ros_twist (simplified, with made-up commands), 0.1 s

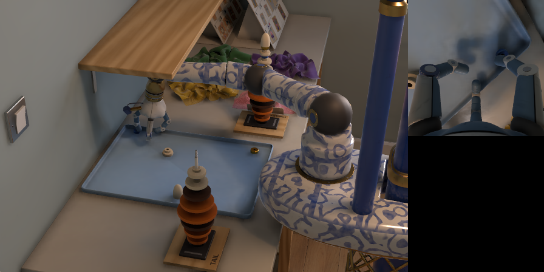R 669 -203 20, 16 -3 -99, 25 -97 7, 45, tips 0 -23 133, 39 24 146, -19 11 132. Base. Camera -99 1492 1184, 27 -80 -54, -95 -32 -1

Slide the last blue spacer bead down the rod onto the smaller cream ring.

twist: {linear: {x: -0.047, y: 0.028, z: -0.003}, angular: {x: 0.00, y: 0.00, z: 0.00}}
gripper: {position: 0.044}
thumb: {thumb_x: 0.000, thumb_y: 0.000, thumb_z: 0.000}
index: {index_x: -0.006, index_y: -0.018, index_z: 0.008}
middle: {middle_x: 0.000, middle_y: 0.000, middle_z: 0.000}
cmd_vel: {linear: {x: 0.000, y: 0.000}, angular: {z: 0.00}}
